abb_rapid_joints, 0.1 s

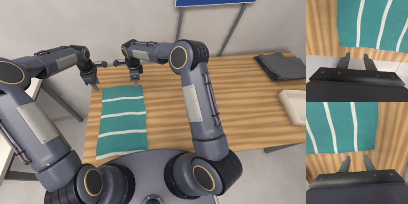R joints -20 63 7 61 -27 67 -53, 576 17 162, 0 0 -100, 100 -1 0, 42. L joints 12 48 17 75 -37 63 -72, 577 244 163, 1 0 -100, -100 0 -1, 43. Torso joints 579. Base. Head -8 58. Camera 42 -7 778, 52 -7 -85, -14 -99 0
T_ROB_R: MoveAbsJ [-20.1,63.1,7.1,61.1,-26.9,66.8,-52.7], vmax, fine, tool0;
T_ROB_R: g_MoveTo 41.8;
T_ROB_L: MoveAbsJ [12.2,47.9,17.2,74.7,-37.1,63.3,-72.5], vmax, fine, tool0;
T_ROB_L: g_MoveTo 42.5;
Set_torso [579.1];
Set_base [0.0,0.0,0.0];
Set_head [-8.0,58.0];

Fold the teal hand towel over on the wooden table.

T_ROB_R: MoveAbsJ [-20.0,63.0,7.2,61.3,-26.9,66.7,-52.7], vmax, fine, tool0;
T_ROB_L: MoveAbsJ [12.1,47.8,17.2,74.8,-37.1,63.3,-72.4], vmax, fine, tool0;
Set_base [0.3,21.8,0.0];
